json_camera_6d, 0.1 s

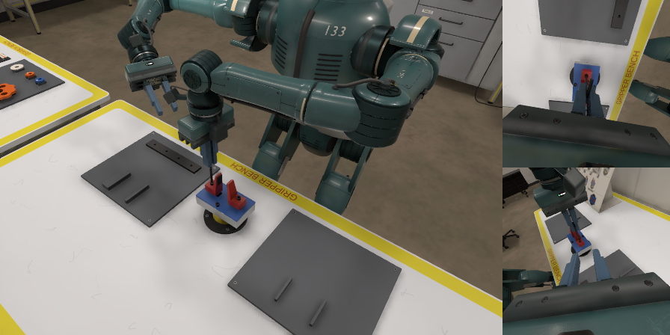R -199 -141 785, 43 88 -19, -86 33 -39, 25. L -91 -18 736, -2 73 68, 69 -49 54, 4. Base. Camera 1459, 3 -73 -68
{"right": {"position": [-0.199, -0.141, 0.785], "rotation": [0.276, -0.333, -0.902, -0.860, 0.334, -0.386], "gripper": 0.025}, "left": {"position": [-0.091, -0.018, 0.736], "rotation": [-0.728, -0.480, 0.490, 0.686, -0.487, 0.541], "gripper": 0.004}, "base": [0.000, 0.000, 0.000]}

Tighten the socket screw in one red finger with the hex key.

{"right": {"position": [-0.199, -0.141, 0.785], "rotation": [0.275, -0.334, -0.901, -0.860, 0.334, -0.386], "gripper": 0.025}, "left": {"position": [-0.091, -0.015, 0.738], "rotation": [-0.727, -0.481, 0.491, 0.687, -0.486, 0.541], "gripper": 0.000}, "base": [0.000, 0.000, 0.000]}
